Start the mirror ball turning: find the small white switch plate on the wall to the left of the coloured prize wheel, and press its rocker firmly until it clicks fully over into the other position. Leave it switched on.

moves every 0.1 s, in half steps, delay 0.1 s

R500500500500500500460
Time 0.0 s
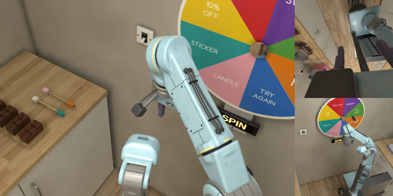C547 R510664388500600500585500447072e544659330

R497508514506498498460
R492518539514496496460
R484530563522496490460
R475538579528494488460
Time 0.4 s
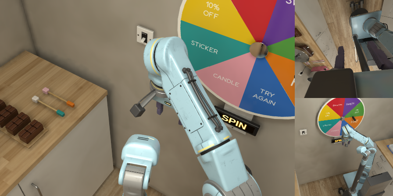C547 R509668396504599509586502449039e544659332

R471542586532492491461
R474544594536492488500
R475544600537492487500
R477542599537492487500
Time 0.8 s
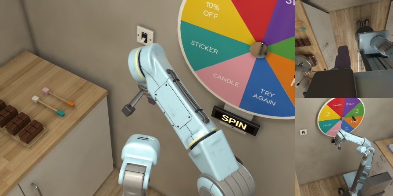C547 R503677416511593534589506455000e541660337

R481542599536492488500
R483542600537492487500
R484540599537492487500
R485538596537490487500
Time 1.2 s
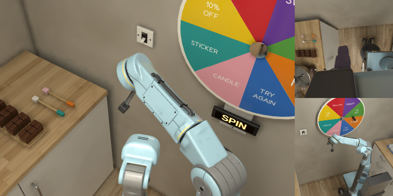C547 R499686437516580558592509463000e539661344

R486536598537490487500
R487536600537492487500
R487536600537492487500
R490536600536492486500
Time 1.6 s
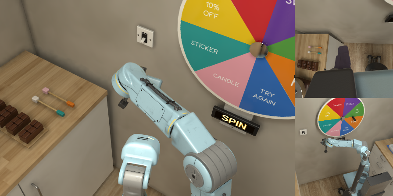C547 R496694459518560578595509471000e535664353

R490534600536492486500
R492534601537492487500
R494532600537490487500
R495528601537490487500
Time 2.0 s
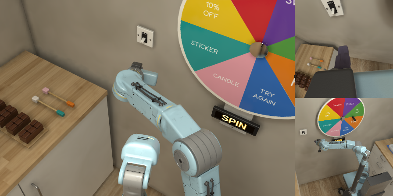C547 R493702480517536592598507479000e529670366

R498526602536492486500
R501526603536492486500
R501524595536492488500
R501520578529494490500
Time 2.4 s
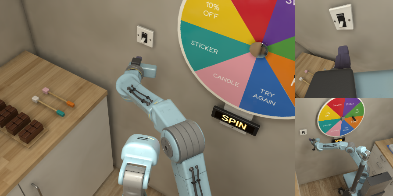C547 R493707502513510599599502486000e523680382

R500514550522496493500
R501506523511498495500
hold
hold
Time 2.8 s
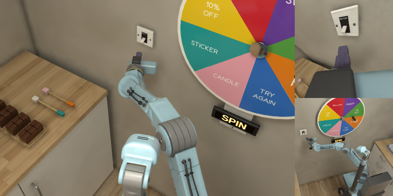C547 R493709508512501599599500488000e521685387

hold
R507502522
R515504545
R516506554
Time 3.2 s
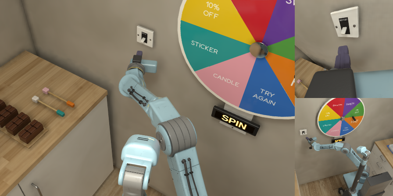C547 R495710513512501599599500488000e521688391

R510500548
R505494540
R503492534
R500486519
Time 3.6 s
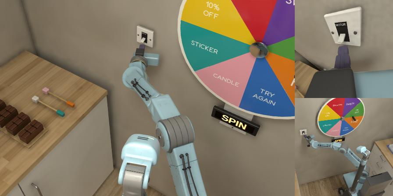C547 R496709523512501599599500488000e521695398

R500480507
R501478502
R501480502
R501484502
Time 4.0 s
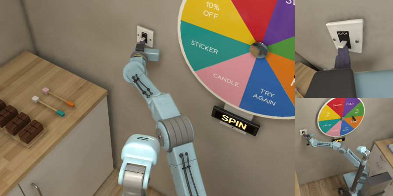C547 R496705524512500599599500488000e521696398

R500486500
R500486500
R499488498503500501500
R497490485
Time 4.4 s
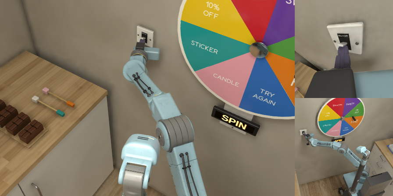C547 R496705524512502599599500488000e522696398

R496494469
R495498453
R494504451
R496504469
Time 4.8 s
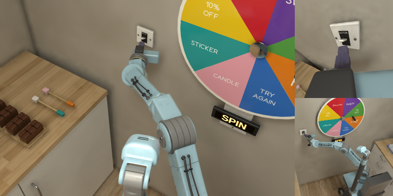C547 R495704515512500599599500488000e522688391

hold
hold
hold
hold
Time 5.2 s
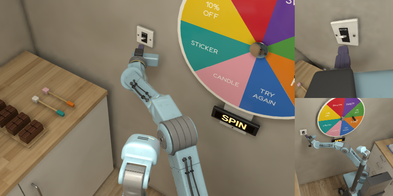C547 R495704514512500599599500488000e522688390

hold
hold
R497502471500500500540
R493502442500500500540
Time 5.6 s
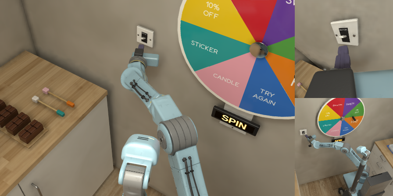C547 R495705512512500599599500488000e522686389

R491496425500500500540
R492500426500500500540
R493500435500500500540
R491500451500500500540
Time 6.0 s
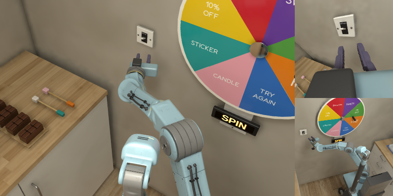C547 R493704496512500599599500488045e524677377

R495502474500500500527
hold
hold
hold
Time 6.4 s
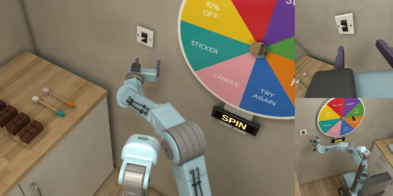C547 R493704493512500599599500488072e524676375

hold
hold
hold
hold
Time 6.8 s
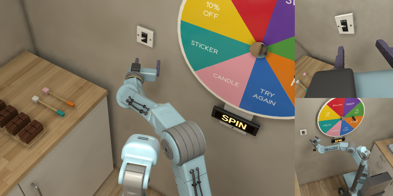C547 R493704493512500599599500488072e524676375

hold
hold
hold
hold
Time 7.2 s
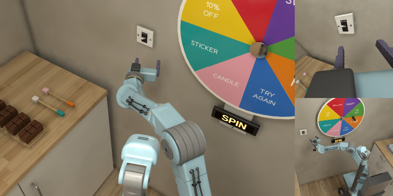C547 R493704493512500599599500488072e524676375

hold
hold
hold
hold
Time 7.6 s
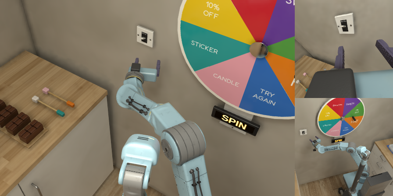C547 R493704493512500599599500488072e524676375

hold
hold
hold
hold
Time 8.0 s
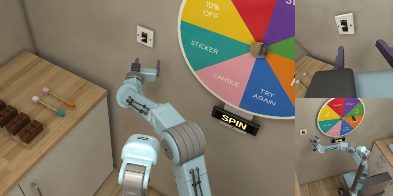C547 R493704493512500599599500488072e524676375

hold
hold
hold
hold
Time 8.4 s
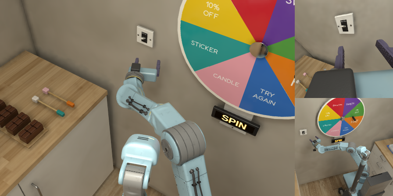C547 R493704493512500599599500488072e524676375

hold
hold
hold
hold
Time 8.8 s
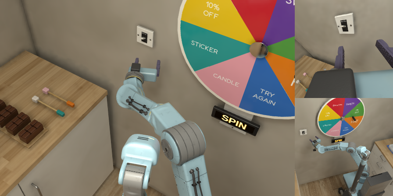C547 R493704493512500599599500488072e524676375

hold
hold
hold
hold
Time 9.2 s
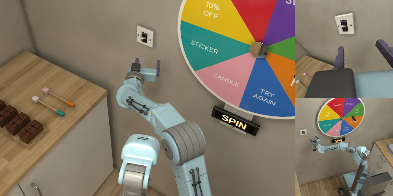C547 R493704493512500599599500488072e524676375

hold
hold
hold
hold
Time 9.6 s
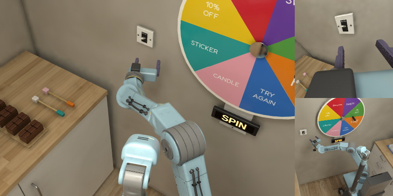C547 R493704493512500599599500488072e524676375

hold
hold
hold
hold
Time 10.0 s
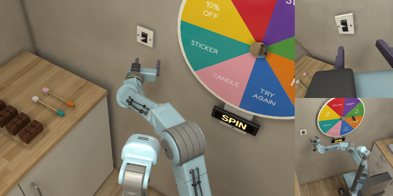C547 R493704493512500599599500488072e524676375

hold
hold
hold
hold
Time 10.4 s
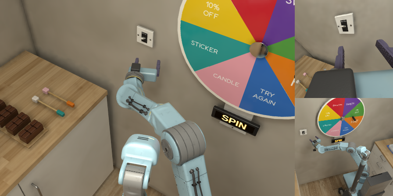C547 R493704493512500599599500488072e524676375

hold
hold
hold
hold
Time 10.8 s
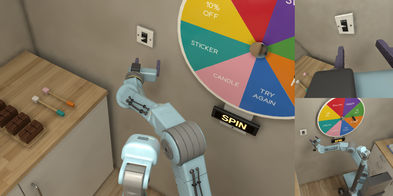C547 R493704493512500599599500488072e524676375

hold
hold
hold
hold
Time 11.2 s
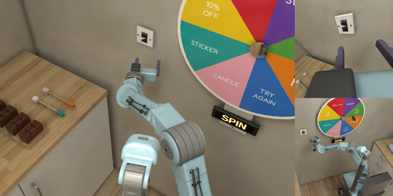C547 R493704493512500599599500488072e524676375

done
